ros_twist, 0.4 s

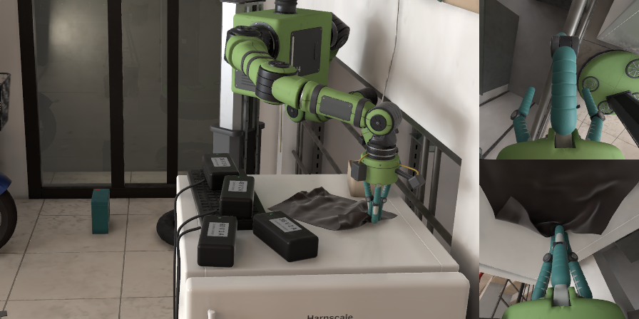R 584 -370 871, -3 4 -100, -52 85 5, 4. L 317 213 777, 48 0 -88, 0 -100 0, 102. Camera 1345 -1821 1513, -59 75 -31, 78 63 3

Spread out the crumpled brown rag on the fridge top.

right_twist: {linear: {x: 0.003, y: 0.008, z: -0.003}, angular: {x: -0.04, y: -0.02, z: 0.13}}
right_gripper: {position: 0.001}
left_twist: {linear: {x: 0.000, y: 0.000, z: 0.000}, angular: {x: 0.00, y: 0.00, z: 0.00}}
left_gripper: {position: 0.102}
